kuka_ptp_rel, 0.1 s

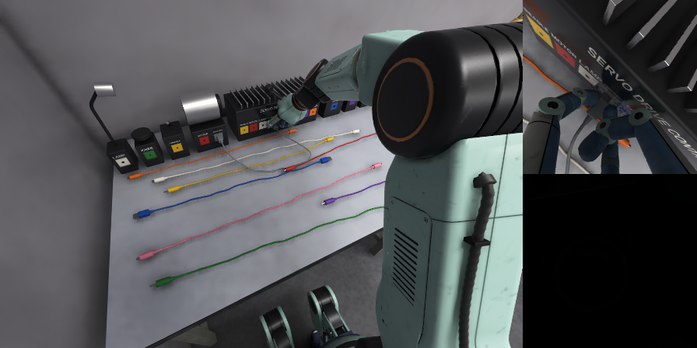R joints 17 14 91 44 36 24, 642 -91 54, 60 19 -78, 33 -95 2, 17, tips 0 -22 146, -18 -10 96, -5 4 143. Torso joints 45. Base. Camera 89 181 466, 62 -24 -75, -37 -93 0

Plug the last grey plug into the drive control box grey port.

GRIP(22.1)
SET_thumb({thumb_x 0.0, thumb_y -2.7, thumb_z 1.4})
SET_middle({middle_x -5.8, middle_y 5.3, middle_z 0.7})
